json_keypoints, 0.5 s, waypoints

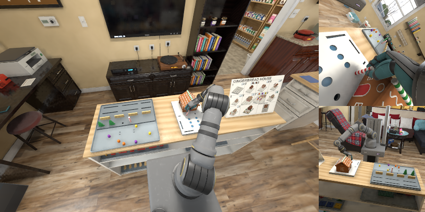R 476 -162 920, 12 12 -99, -11 99 10, 3, tips 14 33 104, 21 51 105, 6 46 105. Base. Camera 16 145 1554, 64 -11 -76, -17 -98 0
{"arm": {"points": [461.6, -175.7, 1038.0, 477.0, -173.2, 918.5, 474.5, -150.5, 920.9], "thumb": [13.7, 33.0, 104.2], "index": [20.5, 51.0, 105.4], "middle": [5.7, 46.1, 104.7]}, "base": [0.0, 0.0, 0.000]}

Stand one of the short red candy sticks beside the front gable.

{"arm": {"points": [459.3, -169.2, 1036.2, 475.3, -169.2, 916.9, 473.1, -149.4, 918.3], "thumb": [14.3, 40.1, 102.1], "index": [18.5, 43.8, 102.3], "middle": [4.7, 46.0, 104.8]}, "base": [-0.1, 0.1, 0.000]}
